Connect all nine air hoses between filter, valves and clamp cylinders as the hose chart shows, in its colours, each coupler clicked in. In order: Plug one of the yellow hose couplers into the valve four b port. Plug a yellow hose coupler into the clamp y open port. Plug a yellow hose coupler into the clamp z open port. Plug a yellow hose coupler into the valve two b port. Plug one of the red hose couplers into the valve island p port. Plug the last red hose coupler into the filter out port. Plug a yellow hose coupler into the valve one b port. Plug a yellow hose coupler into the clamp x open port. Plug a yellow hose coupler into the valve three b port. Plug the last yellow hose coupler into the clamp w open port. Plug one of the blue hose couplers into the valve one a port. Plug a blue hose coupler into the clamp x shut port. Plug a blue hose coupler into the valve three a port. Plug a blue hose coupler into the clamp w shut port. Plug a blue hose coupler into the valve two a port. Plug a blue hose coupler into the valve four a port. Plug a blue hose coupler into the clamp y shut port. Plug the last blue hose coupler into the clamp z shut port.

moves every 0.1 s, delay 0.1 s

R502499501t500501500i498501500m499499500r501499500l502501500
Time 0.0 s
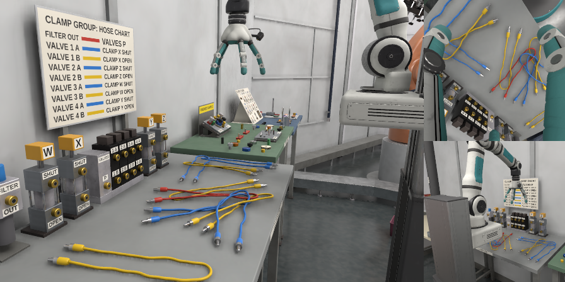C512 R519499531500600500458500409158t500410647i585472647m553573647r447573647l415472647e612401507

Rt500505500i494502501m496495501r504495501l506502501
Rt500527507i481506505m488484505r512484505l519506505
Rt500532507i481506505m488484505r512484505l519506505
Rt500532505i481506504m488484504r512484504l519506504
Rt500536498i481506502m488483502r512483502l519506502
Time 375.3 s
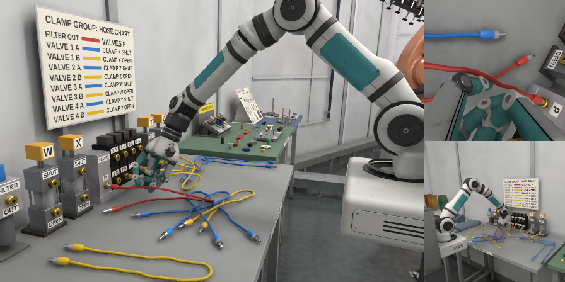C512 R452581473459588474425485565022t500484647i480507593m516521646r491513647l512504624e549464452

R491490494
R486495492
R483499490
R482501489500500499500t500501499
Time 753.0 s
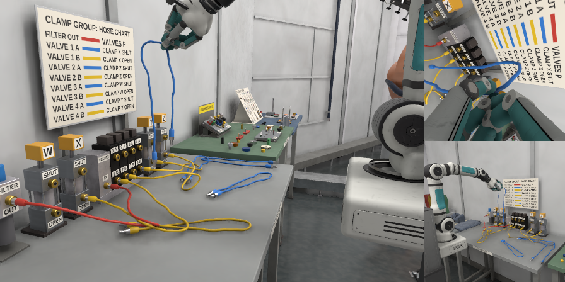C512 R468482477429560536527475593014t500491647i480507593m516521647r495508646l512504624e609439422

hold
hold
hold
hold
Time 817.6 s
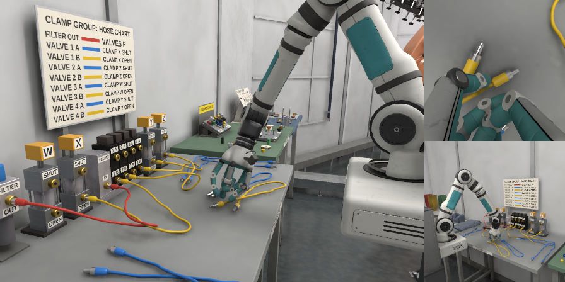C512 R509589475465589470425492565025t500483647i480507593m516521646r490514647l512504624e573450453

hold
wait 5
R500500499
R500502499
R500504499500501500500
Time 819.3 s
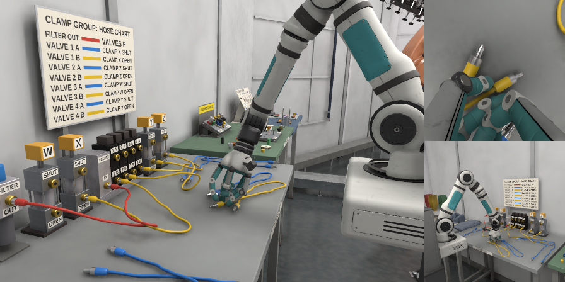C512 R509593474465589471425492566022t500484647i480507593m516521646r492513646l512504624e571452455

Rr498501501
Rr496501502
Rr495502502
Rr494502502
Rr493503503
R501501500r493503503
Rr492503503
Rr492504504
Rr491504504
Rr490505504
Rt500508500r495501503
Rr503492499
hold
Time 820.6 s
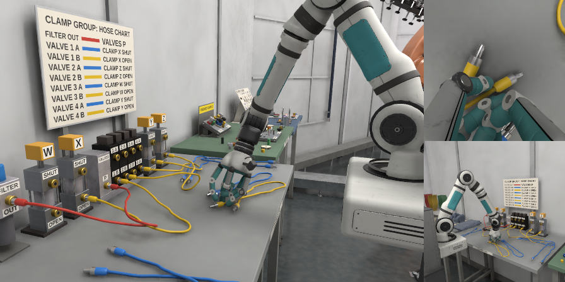C512 R509593474465589471425492566020t500487647i480507593m516521646r491512647l512504624e571452455

R502501499499500500500
Rr501495499
Rr501494499
R501501499r502494498
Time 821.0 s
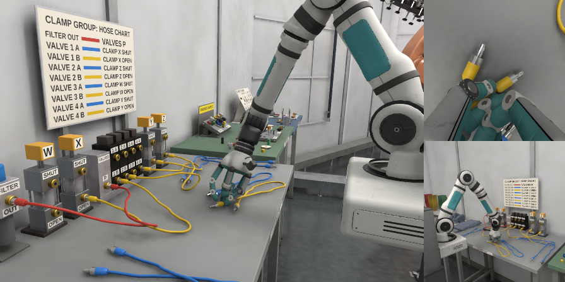C512 R509593474465589470425492566015t500490648i480507593m516521646r494508647l512504624e571452455

Rt500505497r502494499
Rt500508494r502494498
Rt500509494
Rr502495498
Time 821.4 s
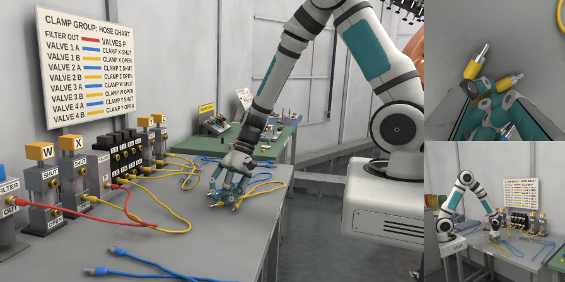C512 R509593474465589470425493566014t500489648i480507593m516521646r494505647l512504624e571452455

Rt500513492r502494498
Rt500515491
Rt500517490r503493498
R501500499t500519488
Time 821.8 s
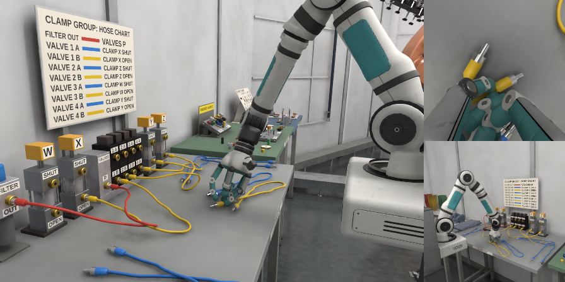C512 R509593474465589470425493566013t500489648i480507593m516521646r494504647l512504624e571452455

R501498499
R501497498t500505497
R501496499t500504497r503493497
R501494500
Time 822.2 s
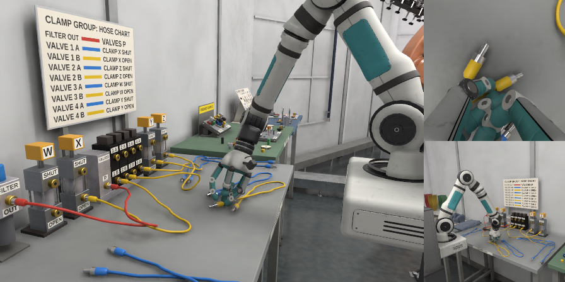C512 R509592474465589470425493566014t500488649i480507593m516521646r494503648l512504624e572451454

R501494500t500506497
R501495500
R501496500
R501497500
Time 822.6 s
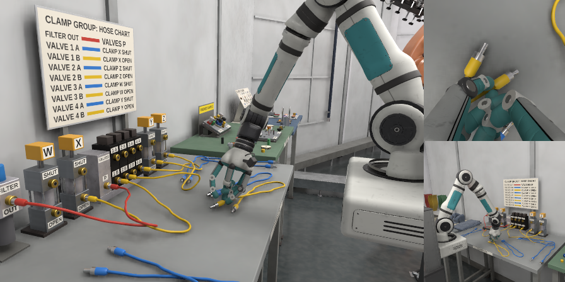C512 R509590474465589470425493566015t500486649i480507593m516521646r494502648l512504624e573450453

hold
hold
R499498500500501501500
R496496500500502501500t500508496
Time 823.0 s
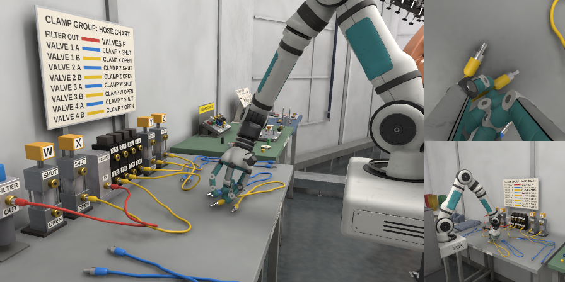C512 R509590474465589470425493566015t500486649i480507593m516521646r494502648l512504624e573450453

R493493499500503501500
R490491498500505502500
R487489498500506502500
R484488498500507503500
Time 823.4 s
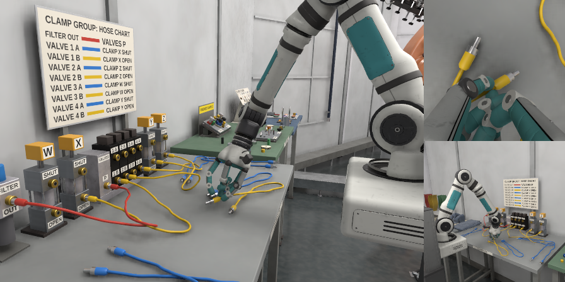C512 R505588473462588472429491569014t500486649i480507593m516521646r494502648l512504624e573449452

R483488499500508503500
R483488499500509502500
R483488499501509502500
R482489500501510502500
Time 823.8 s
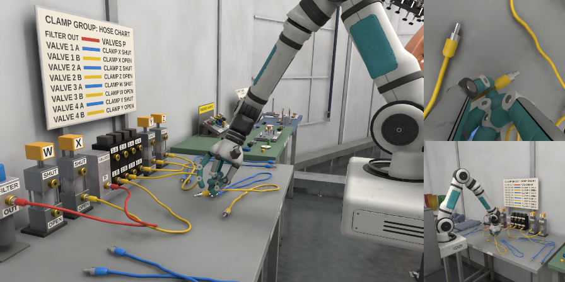C512 R496582473456587478439489579014t500486649i480507593m516521646r494502648l512504624e574448447

R482490500500510502500
R482490501501509502500
R482491503501509502500
R482492504501510502500
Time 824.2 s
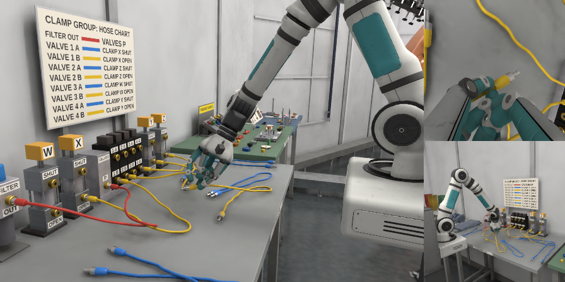C512 R487578474451586486451486586014t500486649i480507593m516521646r495502648l512504624e573447445

R481493504501510501500
R481492505500509501500
R481493505500509501500
R482493506501510501500
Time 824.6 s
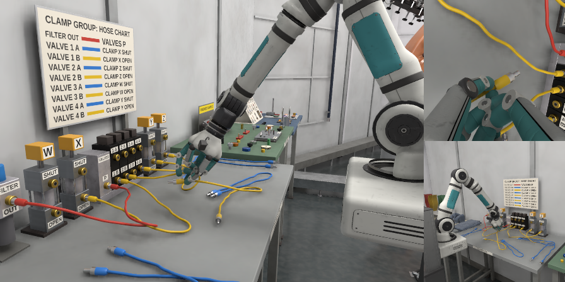C512 R478575476448585494465485592014t500486649i480507593m516521646r495502648l512504624e571448444

R482494506501510501500
R481494507501509501500
R483495509500509501500
R485496511500508500500
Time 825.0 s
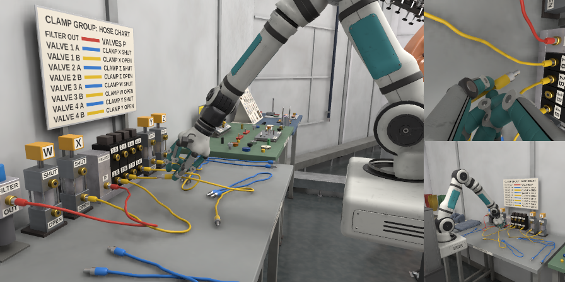C512 R470573479447585502479484596014t500486649i480507593m516521646r494502648l512504624e567449443

R487497515500508500500
R488498517500508500500
R489499518500507500500
R489498518500507500500
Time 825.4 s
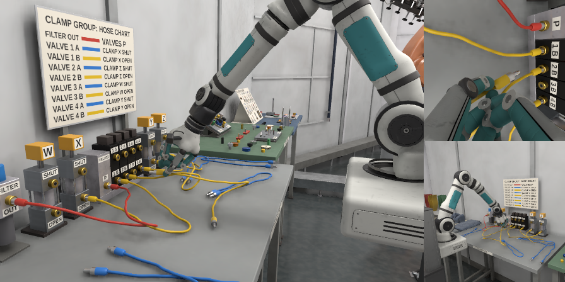C512 R463573486448585509490484598014t500486649i480507593m516521646r495502648l512504624e563452446

R489499518500507500500
R489500518500506500500
R491502518500505499500
R492503518500505499500
